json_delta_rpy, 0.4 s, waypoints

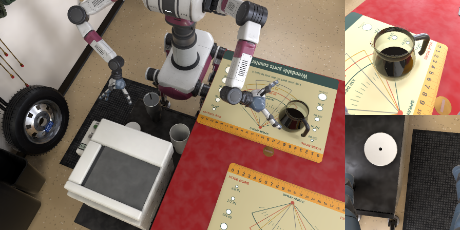R 548 -221 209, 52 9 -85, 17 -99 0, 126, tips 0 -76 145, 23 101 130, 0 74 147, -23 101 130. L 505 635 603, -34 83 -44, 93 37 0, 126, tips 0 101 125, 23 -102 129, 0 -102 129, -23 -102 129. Camera 1240 551 1810, -40 -24 -89, -38 92 -8

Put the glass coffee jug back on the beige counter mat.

{"done": true}
